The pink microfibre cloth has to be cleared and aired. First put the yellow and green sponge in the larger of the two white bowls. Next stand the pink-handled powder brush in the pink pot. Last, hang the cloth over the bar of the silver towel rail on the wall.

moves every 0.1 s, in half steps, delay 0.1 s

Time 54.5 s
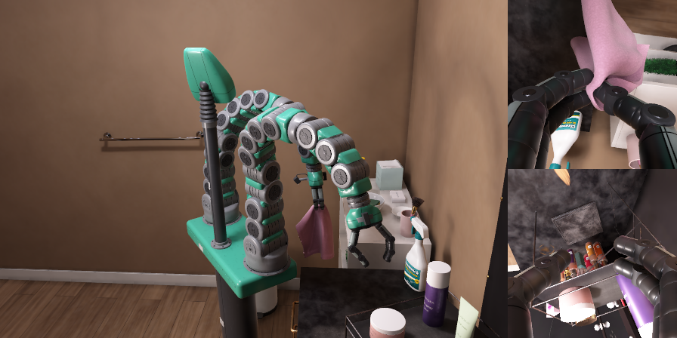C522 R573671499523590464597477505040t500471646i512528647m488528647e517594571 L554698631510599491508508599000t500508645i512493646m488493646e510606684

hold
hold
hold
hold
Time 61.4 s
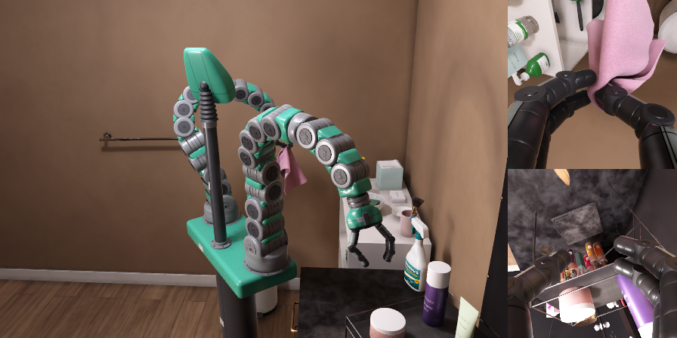C522 R573671499523591465597477505040t500471646i512528647m488528647e516594571 L532679759538590523408536512000t500508645i512495646m488493647e445599732

L452490600498458498500e489498513
L448484598498460496500e486496509
L444474597498460496500e486492505
L440468593498460496500e484490507
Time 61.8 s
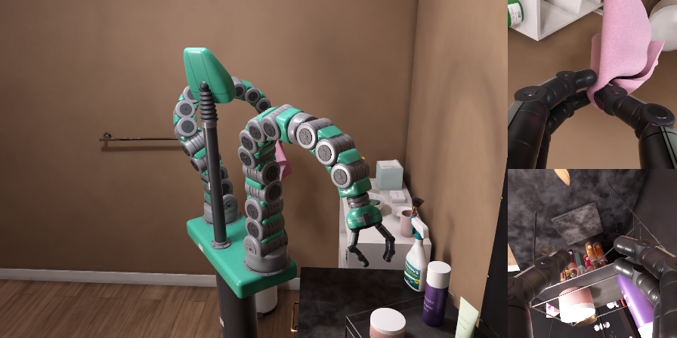C522 R573671499523591465597477505040t500471646i512528647m488528647e516594571 L521677780533590530409538484000t500508645i512496645m488493647e441599736

L436462587500462496500
L431458581500462496500
L427452575498462496500
L427450569498464496500
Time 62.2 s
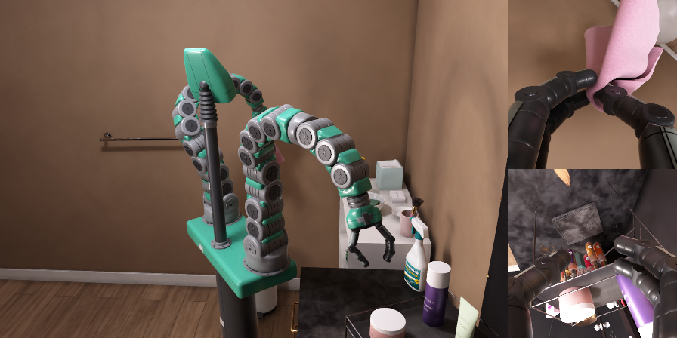C522 R573671499523591465597477505040t500471646i512528647m488528647e516594571 L507669798527589536418541459000t500508645i512496645m488493647e436597737

L423446565500466496500
L419446560500466496500
L414442552500466496500
L412440544500464496500
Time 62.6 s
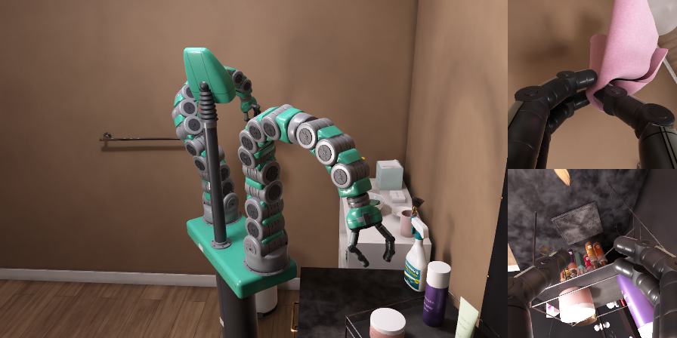C522 R573671499523591465597477505040t500471646i512528647m488528647e516594571 L490658812521589540432543440000t500508645i512496645m488493647e431595738

L409440536500464496500
L405440530502466496500
L403444522500466498500
L401442520500466496500
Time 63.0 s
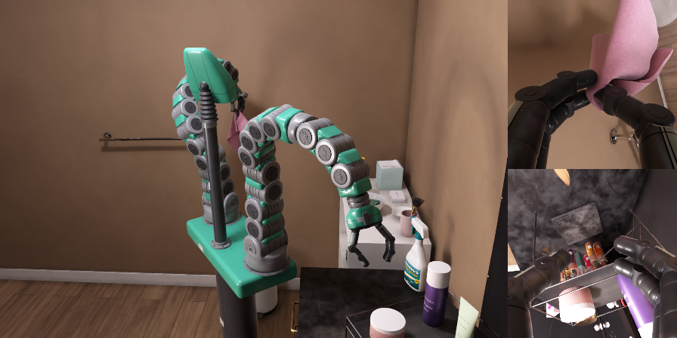C522 R573671499523591465597477505040t500471646i512528647m488528647e516594571 L470646819515589543450544426000t500508645i512497645m488493647e426592735

L401446516500468496500
L399448518502468496500i500517492
L399454518502468498500
L397456521500468498500
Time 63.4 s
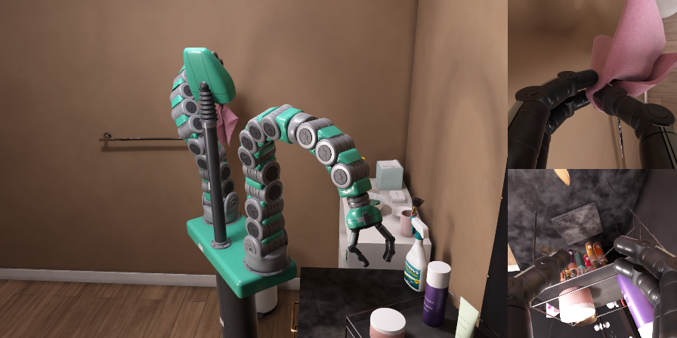C522 R573671499523591465597477505040t500471646i512528647m488528647e516594571 L449635822508589545470546416000t500508645i512497645m488493647e422589733

L395456523500468498500
L395460523502468496500
L393462523502468496500
L393462525502470498500
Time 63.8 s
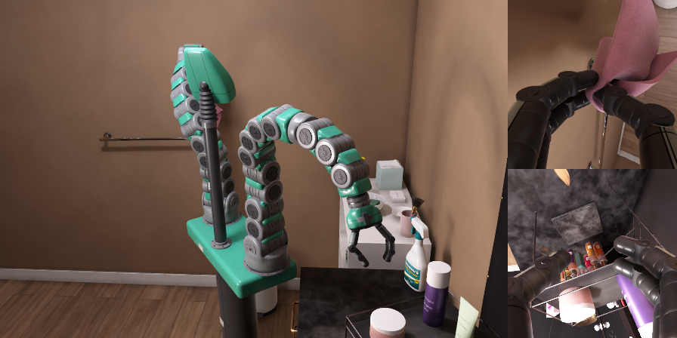C522 R573671499523591465597477505040t500471646i512528647m488528647e516594571 L426626826501589546491546412000t500508645i512498645m488493647e419588737

L401466524502470498500
L407468522502472498500
L427476519502478500500
L451484514502484500500
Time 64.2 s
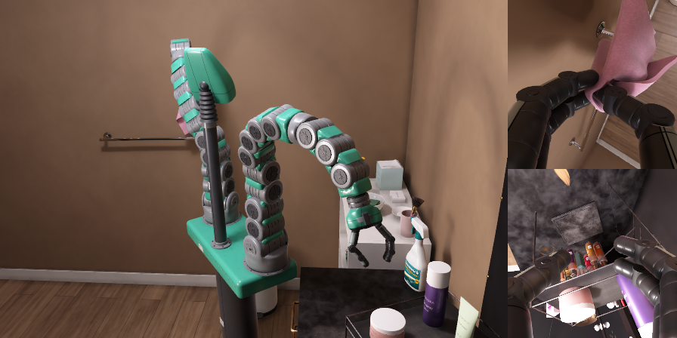C522 R573671499523591465597477505040t500471646i512528647m488528647e516594571 L405619831496589546510546412000t500508645i512498644m488493647e421587745

L476490509
hold
hold
hold
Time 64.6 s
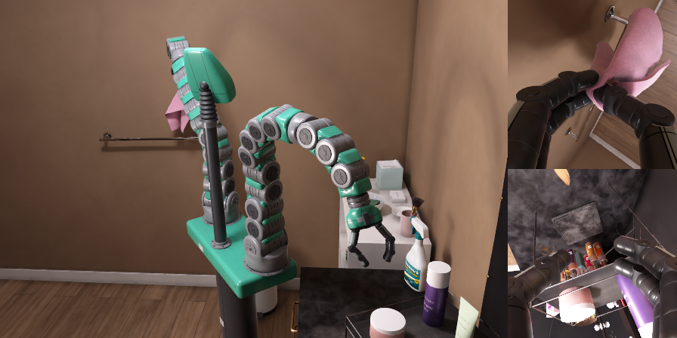C522 R573671499523591464597477505040t500471646i512528647m488528647e517594571 L401618832493588547514547413000t500508645i512498644m488493647e422587748

L500500500
hold
hold
hold
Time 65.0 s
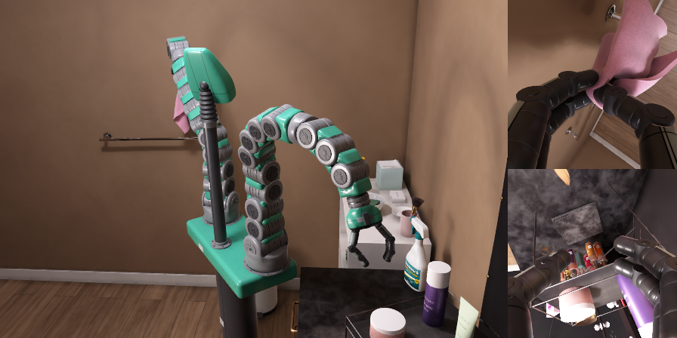C522 R573671499523590464597477505040t500471646i512528647m488528647e517594571 L401618832493588547514547413000t500508645i512498644m488493647e422587747

hold
hold
hold
hold
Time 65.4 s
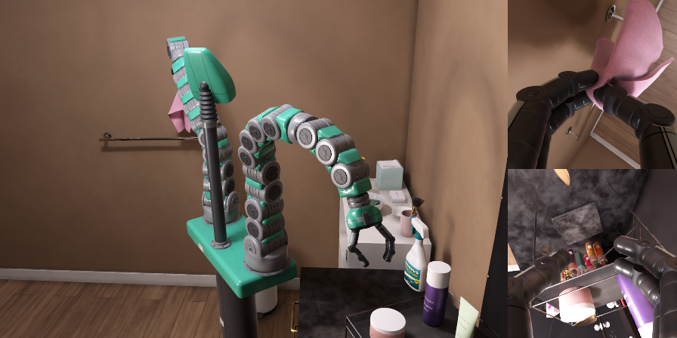C522 R573671499523590464597477505040t500471646i512528647m488528647e517594571 L401618832493588547514547413000t500508645i512498644m488493647e422587747

hold
hold
hold
hold
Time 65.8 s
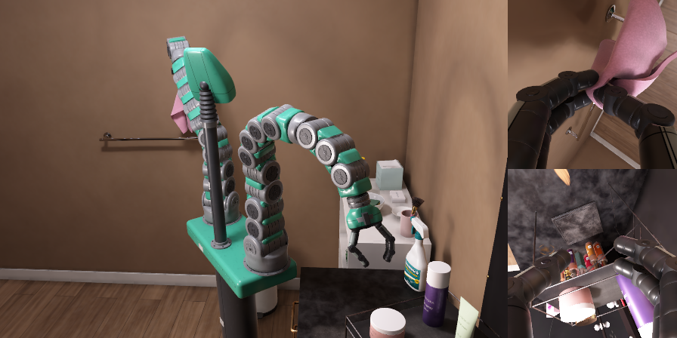C522 R573671499523590464597477505040t500471646i512528647m488528647e517594571 L401618832493588547514547413000t500508645i512498644m488493647e422587747

hold
hold
hold
hold
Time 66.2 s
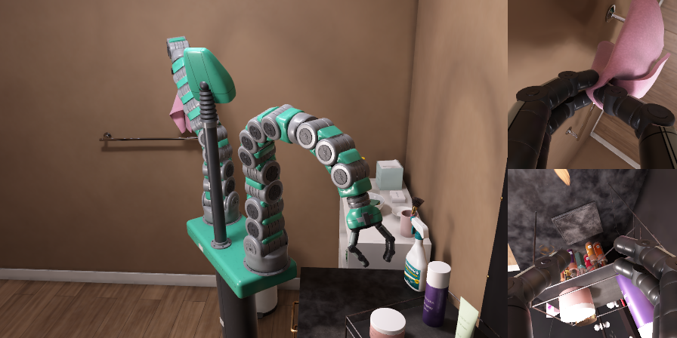C522 R573671499523590464597477505040t500471646i512528647m488528647e517594571 L401618832493588547514547413000t500508645i512498644m488493647e422587747

hold
hold
hold
hold
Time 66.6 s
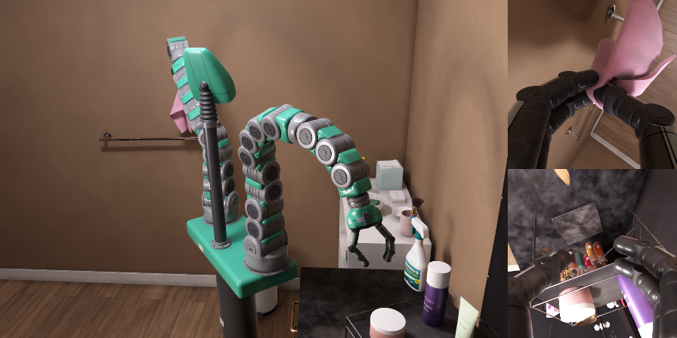C522 R573671499523590464597477505040t500471646i512528647m488528647e517594571 L401618832493588547514547413000t500508645i512498644m488493647e422587747

hold
hold
hold
hold
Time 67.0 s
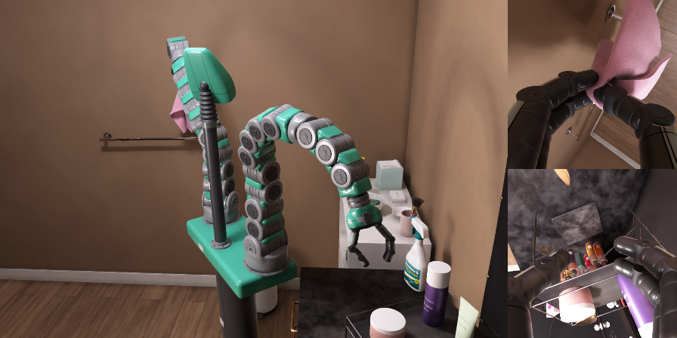C522 R573671499523590464597477505040t500471646i512528647m488528647e517594571 L401618832493588547514547413000t500508645i512498644m488493647e422587747

hold
hold
hold
hold
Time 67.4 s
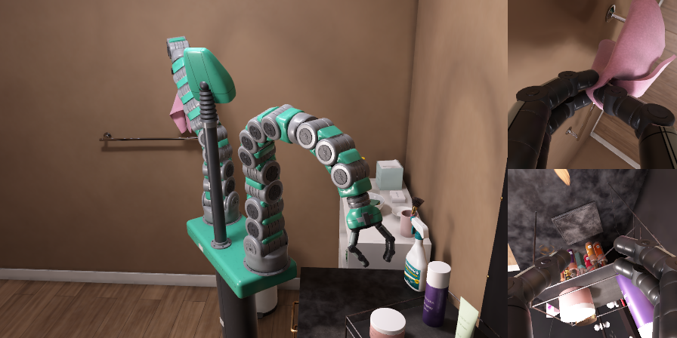C522 R573671499523590464597477505040t500471646i512528647m488528647e517594571 L401618832493588547514547413000t500508645i512498644m488493647e422587747

hold
hold
hold
hold
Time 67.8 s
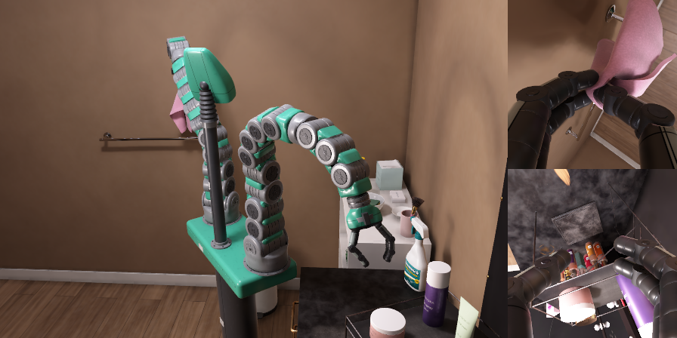C522 R573671499523590464597477505040t500471646i512528647m488528647e517594571 L401618832493588547514547413000t500508645i512498644m488493647e422587747

hold
hold
hold
hold
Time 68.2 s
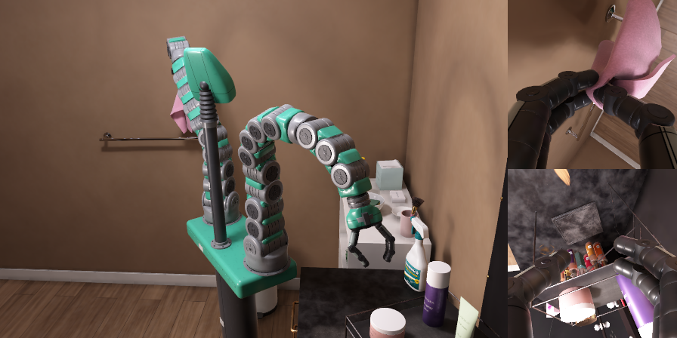C522 R573671499523590464597477505040t500471646i512528647m488528647e517594571 L401618832493588547514547413000t500508645i512498644m488493647e422587747

hold
hold
hold
hold
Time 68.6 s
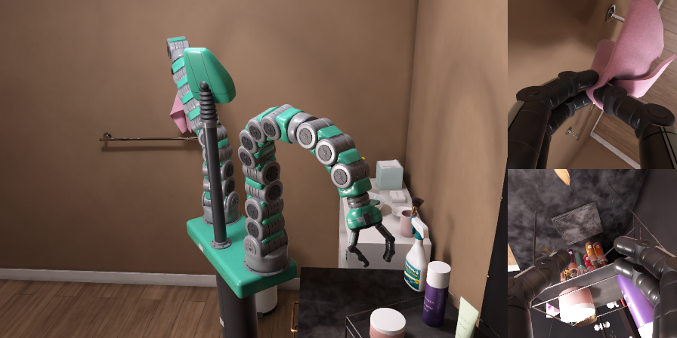C522 R573671499523590464597477505040t500471646i512528647m488528647e517594571 L401618832493588547514547413000t500508645i512498644m488493647e422587747

hold
hold
hold
hold
hold
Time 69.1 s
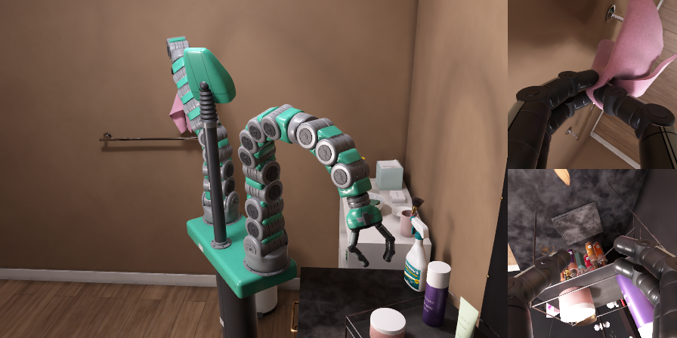C522 R573671499523590464597477505040t500471646i512528647m488528647e517594571 L401618832493588547514547413000t500508645i512498644m488493647e422587747

hold
hold
hold
hold
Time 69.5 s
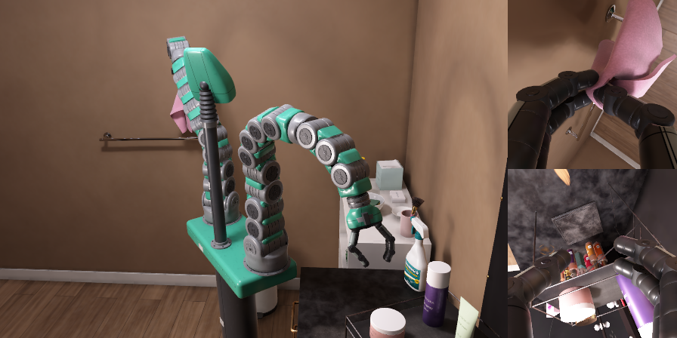C522 R573671499523590464597477505040t500471646i512528647m488528647e517594571 L401618832493588547514547413000t500508645i512498644m488493647e422587747

hold
hold
hold
hold
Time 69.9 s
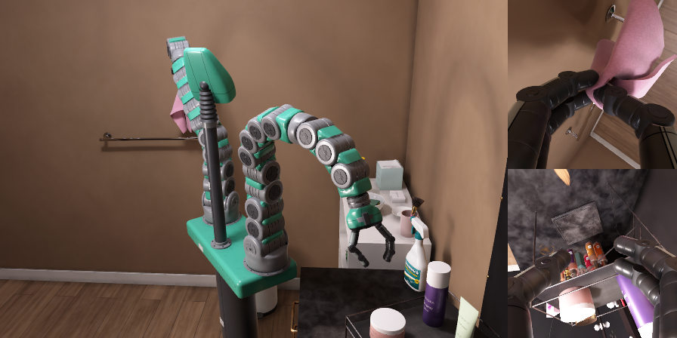C522 R573671499523590464597477505040t500471646i512528647m488528647e517594571 L401618832493588547514547413000t500508645i512498644m488493647e422587747

hold
hold
hold
hold
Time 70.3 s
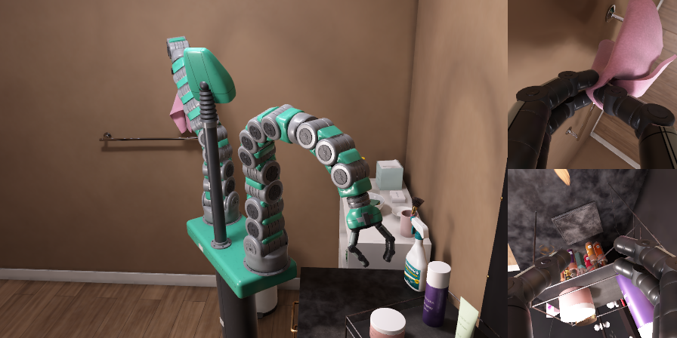C522 R573671499523590464597477505040t500471646i512528647m488528647e517594571 L401618832493588547514547413000t500508645i512498644m488493647e422587747

L487500517504502502500
L474500535510504502500
L460500554518506501500
L449500566522508501500
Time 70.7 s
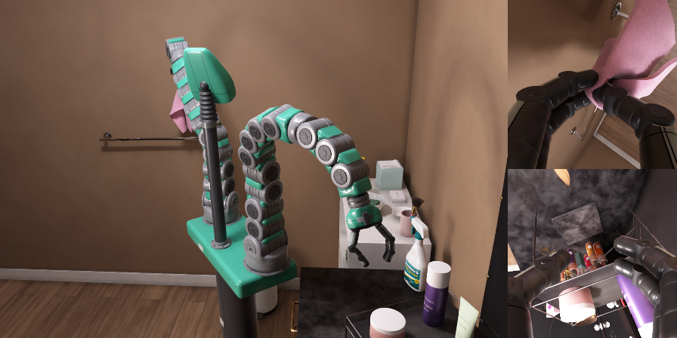C522 R573671499523591464597477505040t500471646i512528647m488528647e517594571 L397618837493586551512551415000t500508645i512498645m488493647e420589751

L443500575526510503500
L445504578526510505500
L445520568524508503500
L454538558520506503500
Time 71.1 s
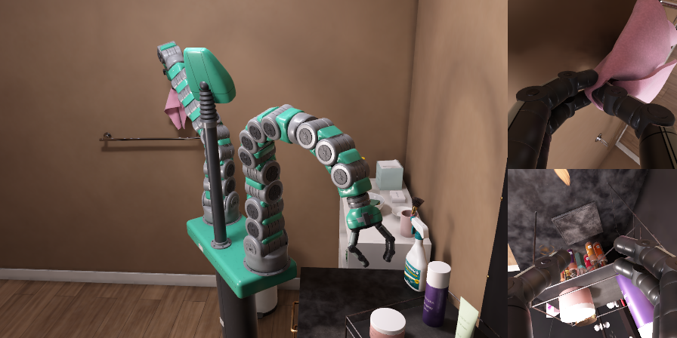C522 R573671499523591465597477505040t500471646i512528647m488528647e516594571 L387618852497576565505565424000t500508645i512497645m488494647e415597760

L468554535514504501500
L485564515
L492570502
L496578500
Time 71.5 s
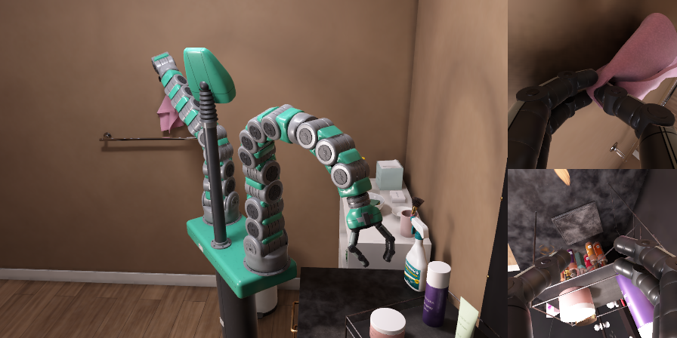C522 R573671499523590464597477505040t500471646i512528647m488528647e517594571 L380630859497571570502570429000t500508645i512497645m488494647e403603754

L496584498
L494584498
L494584498
L496584498e463550486
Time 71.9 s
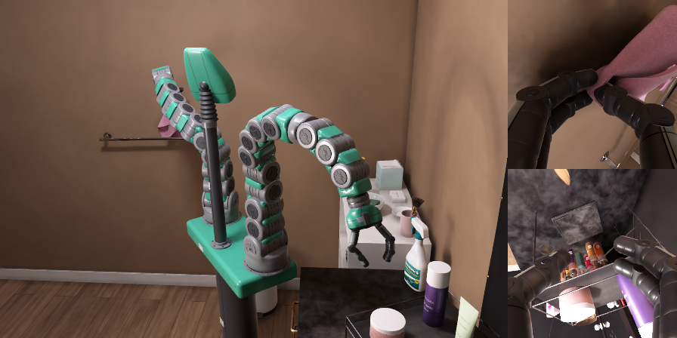C522 R573671499523590464597477505040t500471646i512528647m488528647e517594571 L379647859497571570502571429000t500508645i512497645m488494646e395611749

L496584498e469546487
L496582496e479532487
L491572478498498500500e485518475
L488556454498494498500e488506456
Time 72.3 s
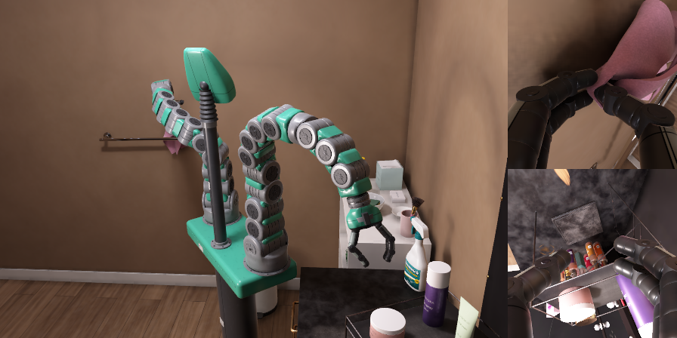C522 R573671499523590464597477505040t500471646i512528647m488528647e517594571 L378664859497571570502571429000t500508645i512497645m488494646e391618746

L489540436498490498500e491500440
L491538424494488498500
L491538426494488498500
L489548438494488496500
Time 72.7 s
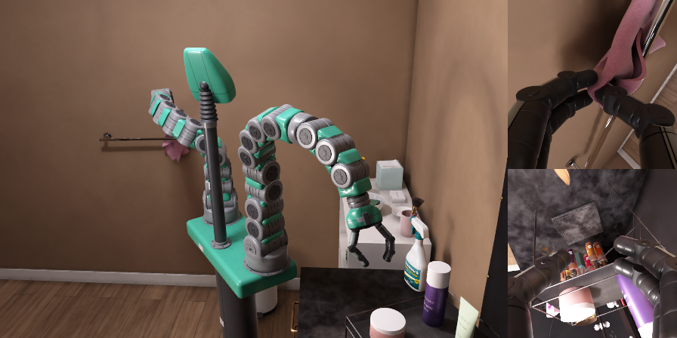C522 R573671499523590464597477505040t500471646i512528647m488528647e517594571 L376673846491572569508569428000t500508645i512497645m488494646e390618733

L494560450494490496500
L494566458494490498500
L495568468496492498500
L497572480
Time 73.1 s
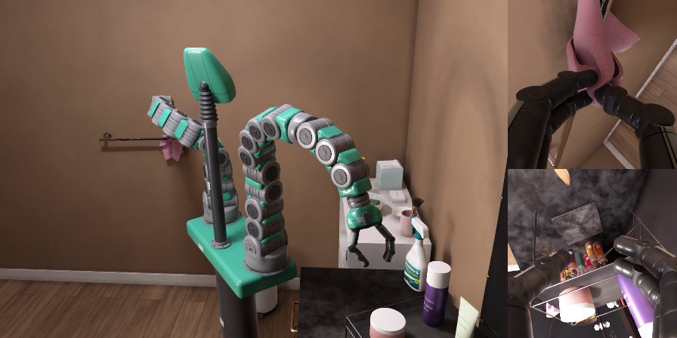C522 R573671499523590464597477505040t500471646i512528647m488528647e517594571 L375685836486574565514567427000t500508645i512497645m488494646e391619729

L498564496498498498500
L502562508
L503550518
L503544522500500500500
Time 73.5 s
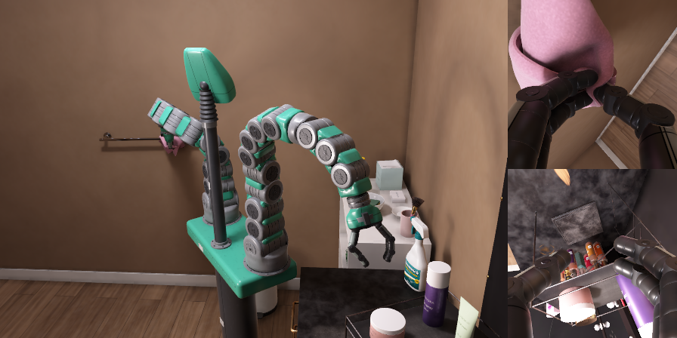C522 R573671499523591464597477505040t500471646i512528647m488528647e517594571 L375699835486575564516566426000t500508645i512497645m488494646e391622734

L503530518
L502514508
L500504502
L500500500
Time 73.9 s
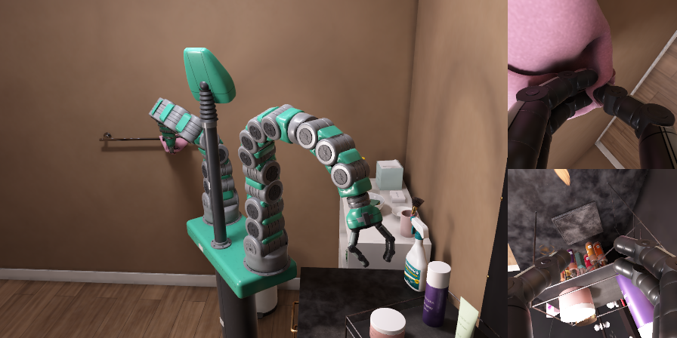C522 R573671499523591464597477505040t500471646i512528647m488528647e517594571 L375704838486575565516566427000t500508645i512497645m488494646e391623737

hold
hold
hold
hold
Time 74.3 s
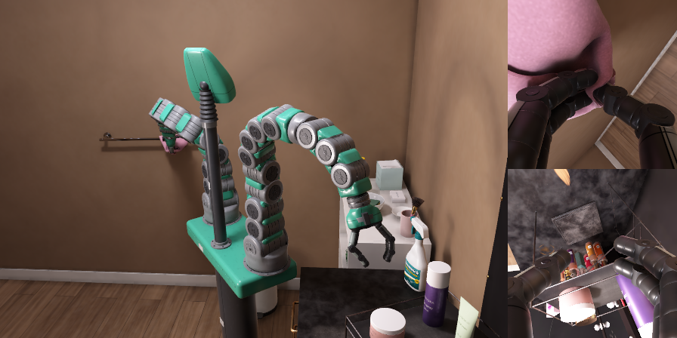C522 R573671499523590464597477505040t500471646i512528647m488528647e517594571 L375704838486575565515566427000t500508645i512497645m488494646e391623737

hold
hold
hold
hold
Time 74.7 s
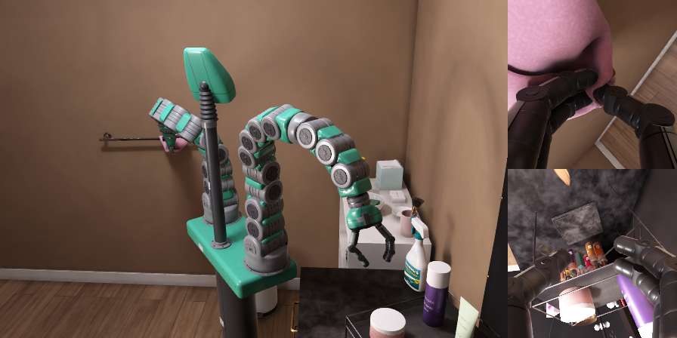C522 R573671499523590464597477505040t500471646i512528647m488528647e517594571 L375704838486575565515566427000t500508645i512497645m488494646e391623737

hold
hold
hold
hold
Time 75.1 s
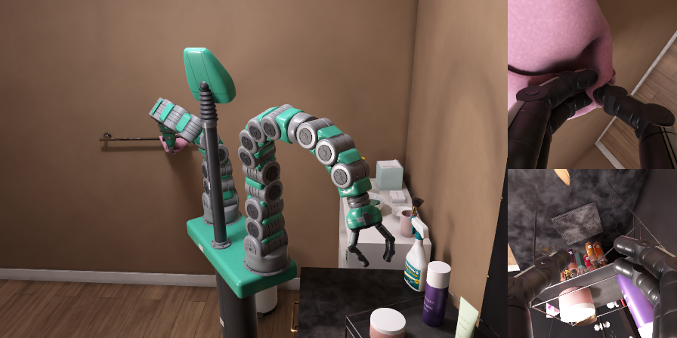C522 R573671499523590464597477505040t500471646i512528647m488528647e517594571 L375704838486575565515566427000t500508645i512497645m488494646e391623737

hold
hold
hold
hold
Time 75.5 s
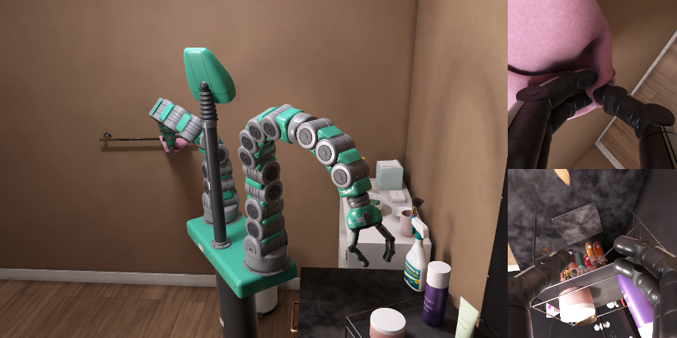C522 R573671499523590464597477505040t500471646i512528647m488528647e517594571 L375704838486575565515566427000t500508645i512497645m488494646e391623737

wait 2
Lt500476486
Lt500483490i500510494m500512493
Lt500499497i500495499m500498498
Lt500512500i500484501m500487500
Lt500515501i500482502m500485501
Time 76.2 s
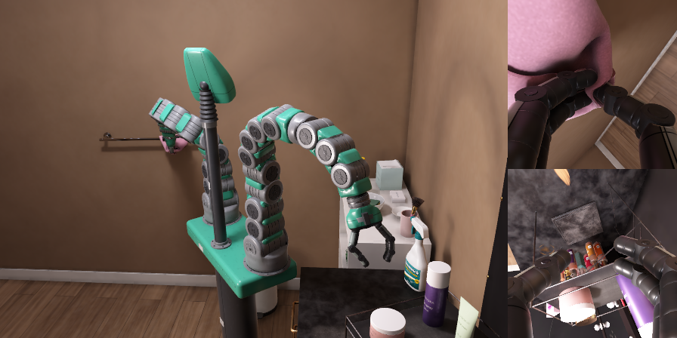C522 R573671499523590464597477505040t500471646i512528647m488528647e517594571 L375704838486575565515566427000t500509644i512494645m488492646e391623737

Lt500515501i500483502m500485501
Lt500507500i500487501m500492500
Lt500501500i500491501m500498500
L500498498t500502500i500490500m500498500
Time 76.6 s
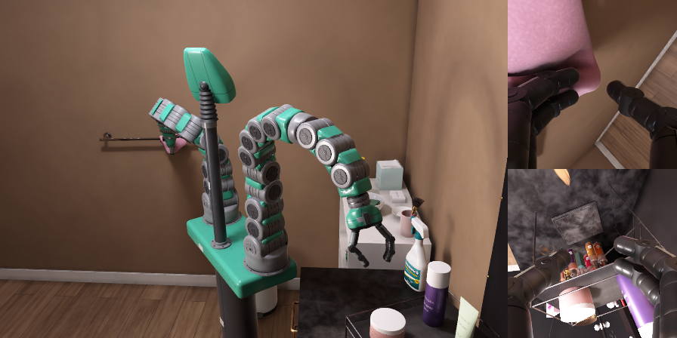C522 R573671499523590464597477505040t500471646i512528647m488528647e517594571 L375704838486575565516566427028t500524645i512478646m488478646e391623737

L499492484t500508501i500485500m500492501
L497482468t500513500i500479499m500487500
L494462458494500498500t500514500i500477498m500486500
L492444454488500499500i500486499
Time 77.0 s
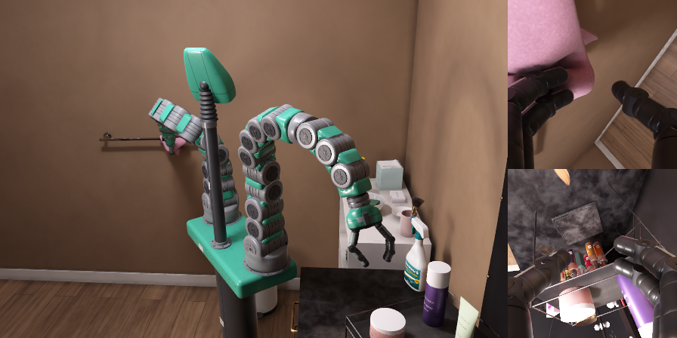C522 R573671499523590464597477505040t500471646i512528647m488528647e516594571 L374701834486575565516566427049t500532646i512462646m488469647e391622731

L492420456480500497500i500500501
L492400460476500495500i500507501
L494396462472500493500i500509501
L497402466472498493500
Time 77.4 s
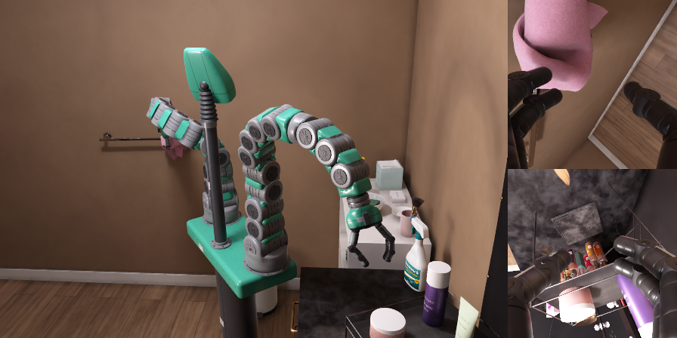C522 R573671499523590464597477505040t500471646i512528647m488528647e516594571 L373684824489583554517555418061t500539645i512458646m488462647e391615725

L499420472478498495500
L499442482484500499500
L500470492490500500500
hold
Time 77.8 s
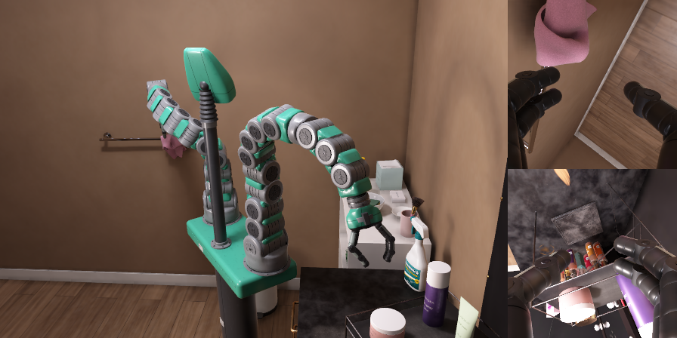C522 R573671499523590464597477505040t500471646i512528647m488528647e516594571 L372669819491590542518543412060t500539645i512462646m488462647e393608728

hold
hold
L500498500
hold
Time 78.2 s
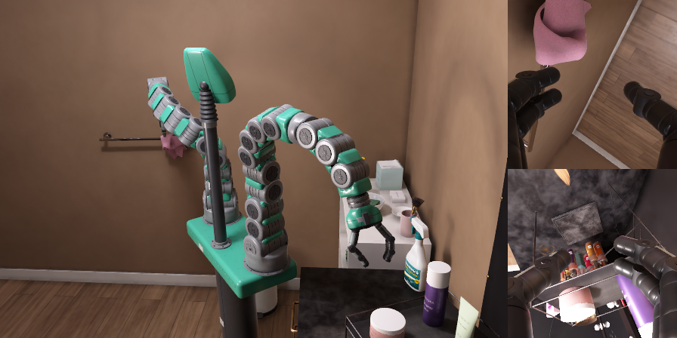C522 R573671499523590464597477505040t500471646i512528647m488528647e517594571 L372669819491591541519542411060t500539645i512462646m488462647e394607729

hold
hold
hold
hold
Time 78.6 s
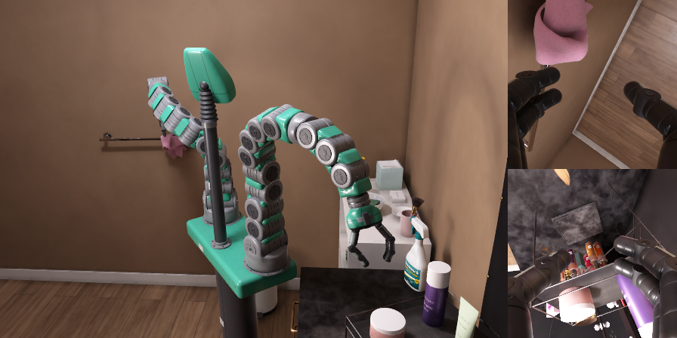C522 R573671499523590464597477505040t500471646i512528647m488528647e517594571 L372669819491591541519542411060t500539645i512462646m488462647e394607729

hold
hold
hold
hold
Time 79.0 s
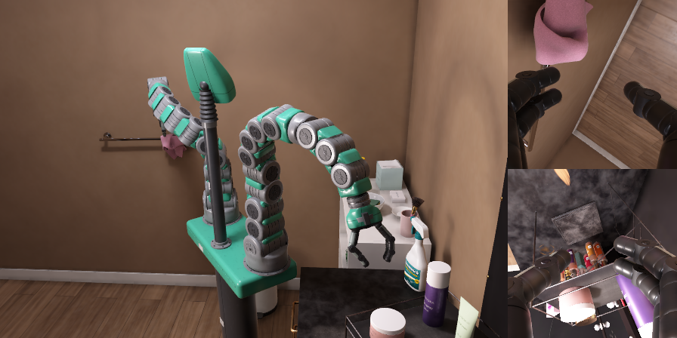C522 R573671499523590464597477505040t500471646i512528647m488528647e517594571 L372669819491591541519542411060t500539645i512462646m488462647e394607729

hold
hold
hold
hold
